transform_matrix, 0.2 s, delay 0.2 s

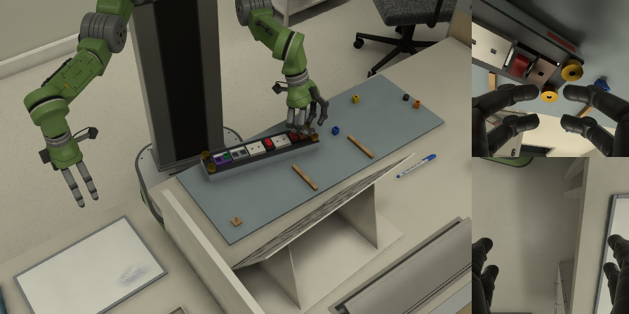R 407 -428 92, 0 0 -100, 97 25 0, 126, tips 18 -74 147, 18 74 147, -18 74 147, -18 -74 147. L 462 208 79, 33 18 -93, -50 87 -1, 23, tips 19 20 131, 18 -19 130, -18 -19 131, -18 19 131. Base. Camera 1370 -361 1129, -63 24 -74, 37 93 -2
right matrix: -0.255 0.967 0.003 0.407 0.967 0.255 0.003 -0.428 0.002 0.004 -1.000 0.092; gripper: 0.126; thumb: 0.018 -0.074 0.147; index: 0.018 0.074 0.147; middle: -0.018 0.074 0.147; ring: -0.018 -0.074 0.147
left matrix: -0.804 -0.495 0.329 0.462 -0.462 0.869 0.178 0.208 -0.374 -0.009 -0.927 0.079; gripper: 0.023; thumb: 0.019 0.020 0.131; index: 0.018 -0.019 0.130; middle: -0.018 -0.019 0.131; ring: -0.018 0.019 0.131
base: 0.000 0.000 0.000

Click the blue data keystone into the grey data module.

right matrix: -0.255 0.967 0.002 0.407 0.967 0.255 0.001 -0.428 0.000 0.002 -1.000 0.092
left matrix: -0.932 -0.123 0.341 0.465 -0.116 0.992 0.041 0.299 -0.344 -0.001 -0.939 0.057; thumb: 0.019 0.020 0.130; index: 0.018 -0.020 0.130
